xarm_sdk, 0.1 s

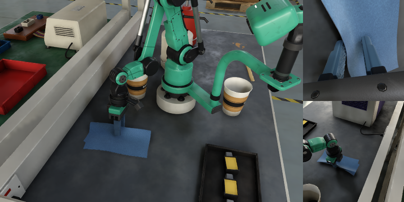R 250 52 26, 12 13 -98, 70 69 17, 22. Camera 442 575 587, -39 -67 -63, -86 50 1
arm.set_servo_cartesian([249.9, 51.7, 26.1, 170.0, -0.3, 134.8])
arm.set_gripper_position(246)

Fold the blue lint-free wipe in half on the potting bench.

arm.set_servo_cartesian([249.0, 47.9, 45.1, 172.3, -0.2, 134.8])
